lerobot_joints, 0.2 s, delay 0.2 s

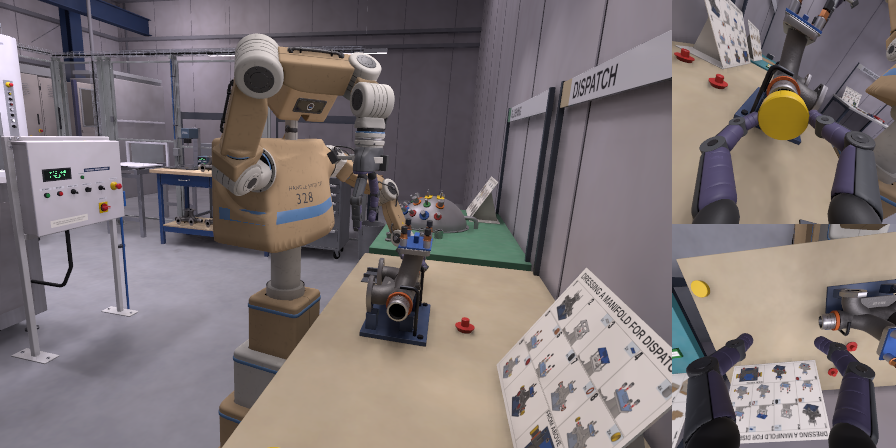R joints 151 29 -136 96 -78 48 51, 376 -319 353, -1 0 -100, 0 100 0, 73, tips 0 -45 146, 0 44 147. L joints 54 53 -116 72 49 59 -163, 369 212 108, 15 -99 0, -86 -13 49, 52, tips 0 34 146, 0 -34 146. Torso joints 562. Base. Camera 640 -1094 523, -38 90 -22, 92 40 4
{"right_j1.pos": 150.9, "right_j2.pos": 29.2, "right_j3.pos": -135.8, "right_j4.pos": 96.3, "right_j5.pos": -77.6, "right_j6.pos": 48.5, "right_j7.pos": 51.0, "right_grip.pos": 58, "right_thumb_x.pos": 0.0, "right_thumb_y.pos": -45.0, "right_thumb_z.pos": 146.5, "right_index_x.pos": 0.0, "right_index_y.pos": 44.3, "right_index_z.pos": 146.9, "left_j1.pos": 53.6, "left_j2.pos": 53.1, "left_j3.pos": -116.4, "left_j4.pos": 72.4, "left_j5.pos": 48.7, "left_j6.pos": 59.4, "left_j7.pos": -163.1, "left_grip.pos": 41, "left_thumb_x.pos": 0.0, "left_thumb_y.pos": 34.0, "left_thumb_z.pos": 145.6, "left_index_x.pos": 0.0, "left_index_y.pos": -34.4, "left_index_z.pos": 146.5, "t1.pos": 561.6, "forward.pos": 0.0, "left.pos": 0.0, "turn_left.pos": 0.0}

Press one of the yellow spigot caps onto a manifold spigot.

{"right_j1.pos": 150.9, "right_j2.pos": 29.2, "right_j3.pos": -135.8, "right_j4.pos": 96.4, "right_j5.pos": -77.6, "right_j6.pos": 48.5, "right_j7.pos": 51.1, "right_grip.pos": 58, "right_thumb_x.pos": 0.0, "right_thumb_y.pos": -45.6, "right_thumb_z.pos": 146.5, "right_index_x.pos": 0.0, "right_index_y.pos": 44.0, "right_index_z.pos": 146.9, "left_j1.pos": 57.4, "left_j2.pos": 50.7, "left_j3.pos": -120.5, "left_j4.pos": 76.5, "left_j5.pos": 45.8, "left_j6.pos": 53.3, "left_j7.pos": -166.1, "left_grip.pos": 30, "left_thumb_x.pos": 0.0, "left_thumb_y.pos": 9.7, "left_thumb_z.pos": 138.4, "left_index_x.pos": 0.0, "left_index_y.pos": 1.8, "left_index_z.pos": 134.0, "t1.pos": 561.6, "forward.pos": 0.0, "left.pos": 0.2, "turn_left.pos": 0.0}
